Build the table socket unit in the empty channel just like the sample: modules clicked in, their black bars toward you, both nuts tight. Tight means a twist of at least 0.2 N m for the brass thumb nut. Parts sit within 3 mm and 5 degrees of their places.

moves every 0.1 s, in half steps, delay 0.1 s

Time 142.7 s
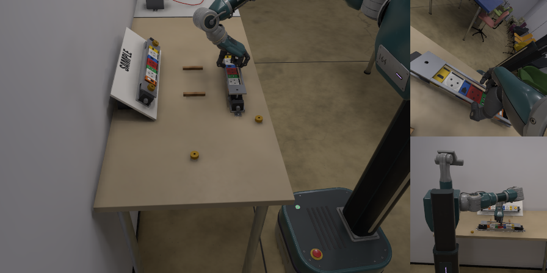C545 R530669515499600503600500505033t516514611i515579612m507545563r490543557l478542552e571588539

R501498499
hold
hold
hold
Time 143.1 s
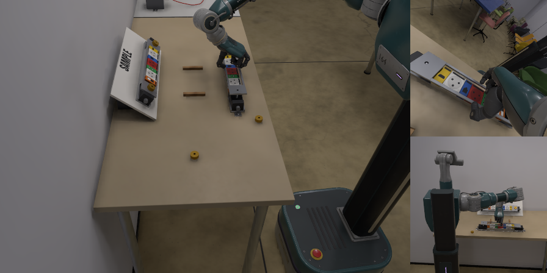C545 R530670515499600503600500506033t516514611i515579612m507545563r490543557l478542552e571588539

hold
hold
R503498497503500500500
R503498497506500500500
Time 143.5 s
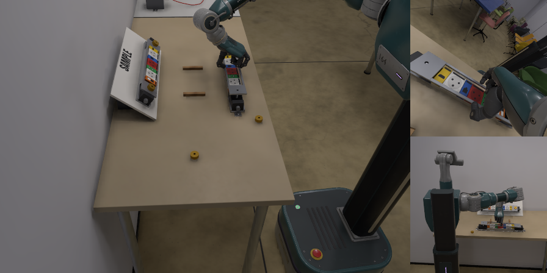C545 R530670515499600503600500506033t516514611i515579612m507545563r490543557l478542552e571588539

R501498499506500500500
R501498499506500500500
R503498497
R503498497503498500500
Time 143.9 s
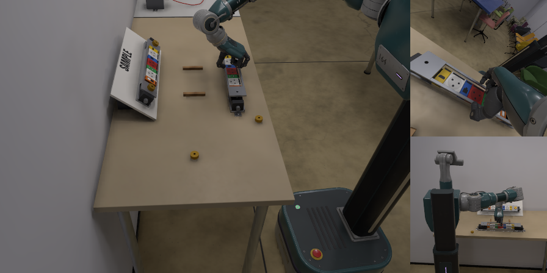C545 R529670515499600507600500506033t516514611i515579612m507545563r490543557l478542552e570588538

R503498497
hold
hold
hold
